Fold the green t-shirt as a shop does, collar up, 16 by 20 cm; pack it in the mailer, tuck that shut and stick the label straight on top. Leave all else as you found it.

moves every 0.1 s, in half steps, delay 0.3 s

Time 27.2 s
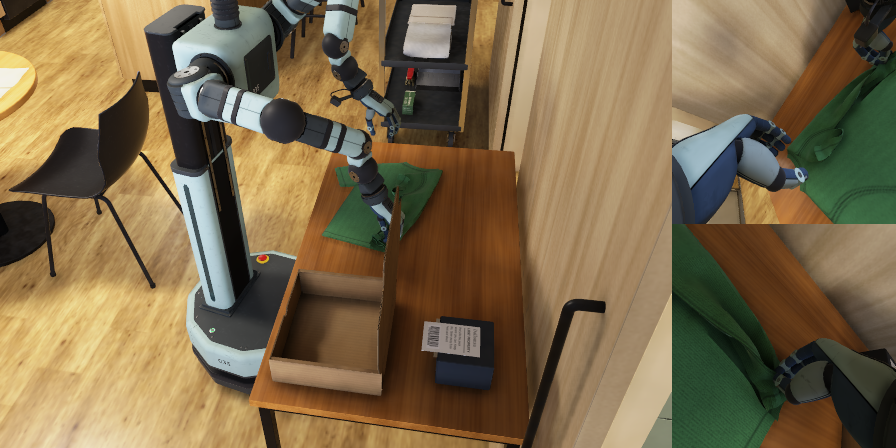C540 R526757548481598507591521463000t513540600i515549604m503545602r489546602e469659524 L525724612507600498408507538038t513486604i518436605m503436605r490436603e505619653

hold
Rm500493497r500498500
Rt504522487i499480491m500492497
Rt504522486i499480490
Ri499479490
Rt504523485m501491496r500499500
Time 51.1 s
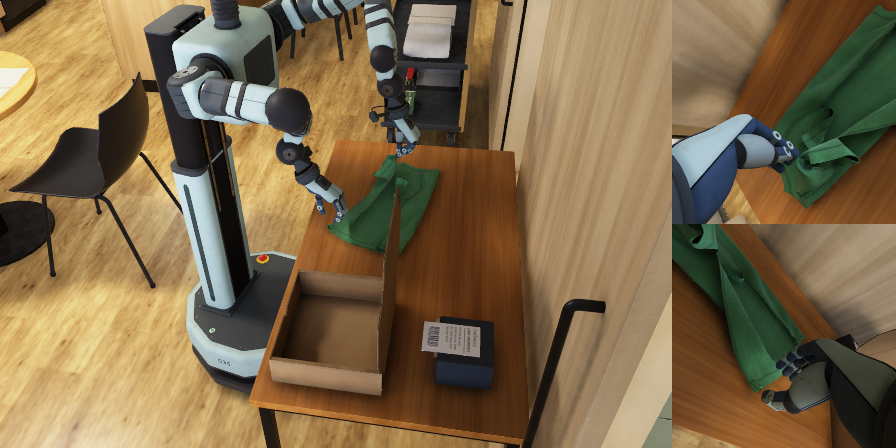C540 R491750561499600500593501462032t512517605i518562606m503561605r490562602e472655528 L536737607469594512413466536000t511457603i518461604m503461606r490462603e521640662

Lt501507502i500498501m500497500r500496500
L498498500502500500500
Lm500498499
Li499500500r500498500
Lt501505500i500499500m500499500
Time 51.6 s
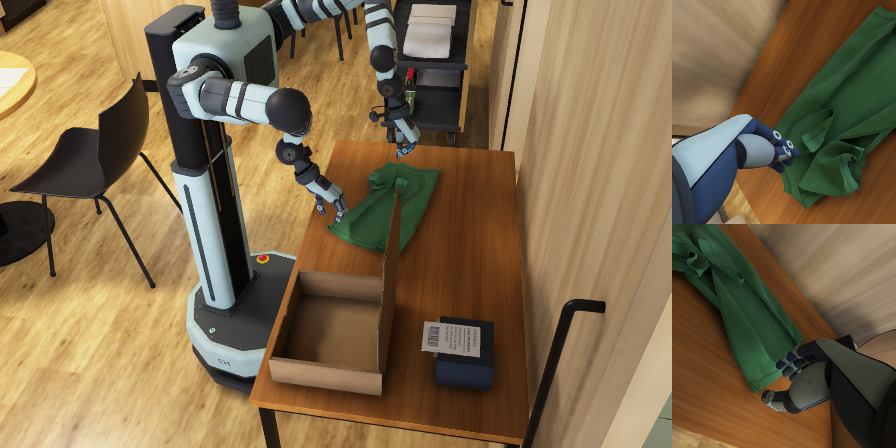C540 R491750561500600500593500462032t512517605i518562606m503561605r490562602e472656528 L536737607469594512413467536000t511457603i518460605m503461606r490462602e521640662

hold
Lt500505500
Li501498501
Lt500502500i501498501
Lt500501500m499499501
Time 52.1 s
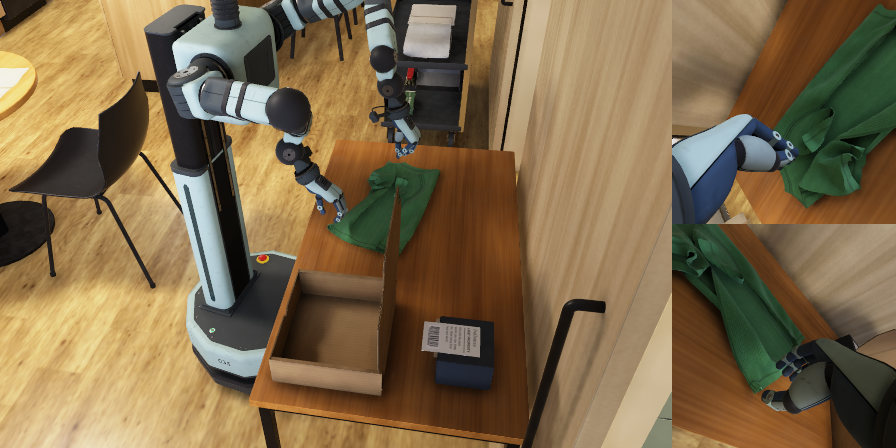C540 R491750561500600500593500462032t512517605i518562606m503561605r490562602e472656528 L536737607469594513413466536000t511460603i518460605m503459605r490458602e521640661

hold
Li501499501
Lt499502500m500498500
Lt499503500
Lt499502500
Lt499501500
Rt501499500i500501500m500502501r500501500 Lt499502500i501497501m499499501
R498500504t501497500i500502500m500503501r500503500 L494498502498500498500t498508501i502493502m498493502r499494501
R500500506m500503500e508492514 L490498502496500494500t498521502i503482504m499483503r500488501
